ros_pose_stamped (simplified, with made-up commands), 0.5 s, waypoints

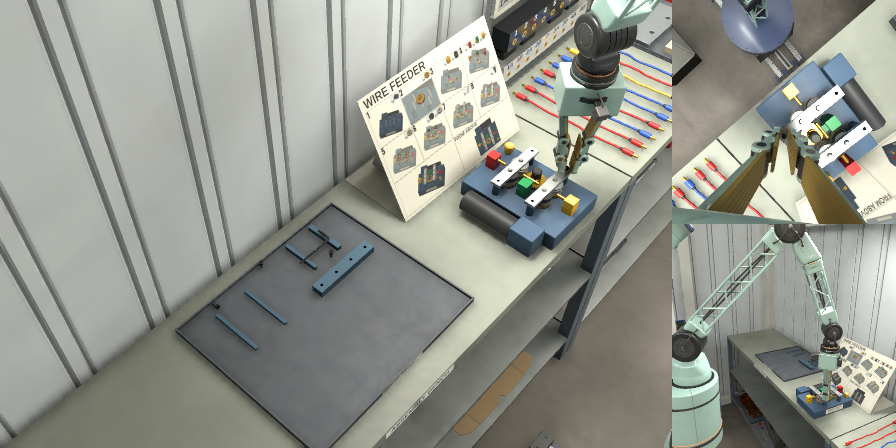R 609 -278 890, 0 0 -100, 75 67 0, 15. Base. Camera 122 929 2099, 46 -46 -76, -73 -69 -3
pose: {position: {x: 0.6085, y: -0.2778, z: 0.8903}, orientation: {x: -0.409, y: -0.913, z: 0.001, w: 0.001}}
gripper: {position: 0.0146}
base: {forward: 0.0000, left: 0.0000, turn_left: 0.000}

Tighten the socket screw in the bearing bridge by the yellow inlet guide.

pose: {position: {x: 0.6085, y: -0.2779, z: 0.8902}, orientation: {x: -0.332, y: -0.943, z: 0.001, w: 0.001}}
gripper: {position: 0.0000}
